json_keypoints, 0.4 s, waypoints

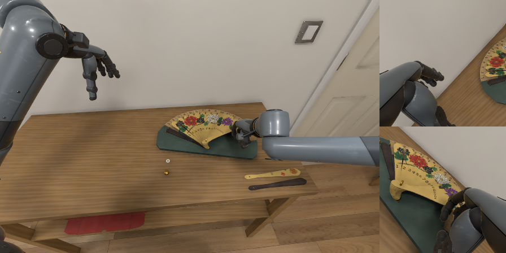R 576 -121 88, -1 0 -100, 95 31 -1, 7, tips 18 30 108, 25 63 109, 6 43 74, -13 40 66. L 515 319 345, 0 0 -100, -100 0 0, 96, tips 17 13 122, 29 -106 123, 6 -107 125, -18 -107 121. Base. Head 8 45. Camera 130 12 600, 70 10 -71, 14 -99 0
{"right": {"points": [577.1, -120.8, 208.2, 563.6, -125.1, 88.2, 589.1, -116.7, 88.1], "thumb": [17.6, 29.8, 107.6], "index": [25.4, 62.8, 109.2], "middle": [5.6, 43.5, 74.4], "ring": [-13.1, 40.3, 66.2]}, "left": {"points": [515.4, 318.8, 465.4, 457.4, 318.9, 345.4, 573.4, 319.0, 345.4], "thumb": [16.8, 12.6, 122.0], "index": [29.1, -106.0, 123.5], "middle": [5.6, -106.9, 124.6], "ring": [-18.0, -107.0, 121.0]}, "base": [0.0, 0.0, 0.000], "head": [0.145, 0.791]}

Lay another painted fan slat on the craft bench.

{"right": {"points": [626.3, -51.7, 195.5, 614.9, -57.3, 75.4, 638.5, -44.9, 75.6], "thumb": [17.5, 29.9, 107.6], "index": [25.5, 62.7, 109.2], "middle": [5.6, 43.5, 74.5], "ring": [-13.3, 39.7, 65.5]}, "left": {"points": [515.6, 319.1, 465.3, 457.6, 319.0, 345.3, 573.6, 319.0, 345.3]}}
